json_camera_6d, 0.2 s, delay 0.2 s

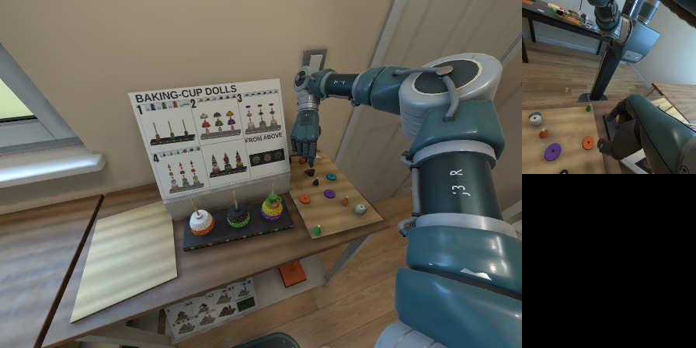R 158 -47 535, 21 80 56, -36 60 -72, 21, tips 15 21 125, 15 72 125, 7 43 74, -10 40 66, -22 39 60. Base. Head -14 43. Camera 1280, 0 -73 -69
{"arm": {"position": [0.158, -0.047, 0.535], "rotation": [0.910, 0.049, -0.411, -0.357, 0.596, -0.719], "gripper": 0.021, "thumb": [0.015, 0.021, 0.125], "index": [0.015, 0.072, 0.125], "middle": [0.007, 0.043, 0.074], "ring": [-0.010, 0.040, 0.066], "little": [-0.022, 0.039, 0.060]}, "base": [0.000, 0.000, 0.000], "head": [-0.251, 0.752]}

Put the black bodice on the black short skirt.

{"arm": {"position": [0.176, -0.054, 0.555], "rotation": [0.771, 0.225, -0.595, -0.617, 0.492, -0.614], "gripper": 0.021, "thumb": [0.015, 0.021, 0.124], "index": [0.015, 0.072, 0.125], "middle": [0.007, 0.043, 0.073], "ring": [-0.010, 0.040, 0.066], "little": [-0.021, 0.040, 0.060]}, "base": [0.000, 0.000, 0.000], "head": [-0.251, 0.752]}
